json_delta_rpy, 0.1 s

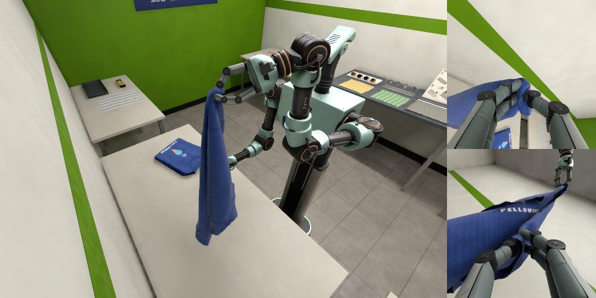R 574 -72 1206, 53 59 61, -9 -68 73, 0, tips 0 -5 146, 12 5 147, -12 4 147. L 643 46 1659, 83 -41 -37, 2 -64 77, 0, tips 0 7 146, 12 -6 148, -12 -6 148. Base. Camera 912 438 1895, -44 -61 -67, -81 59 0

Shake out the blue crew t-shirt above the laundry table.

{"right": {"position": {"x": -0.8, "y": -7.5, "z": 5.1}, "rotation": {"roll": 0.6, "pitch": 2.3, "yaw": 0.9}}, "left": {"position": {"x": 0.0, "y": 7.5, "z": 0.0}, "rotation": {"roll": 1.1, "pitch": -1.4, "yaw": -0.6}}}
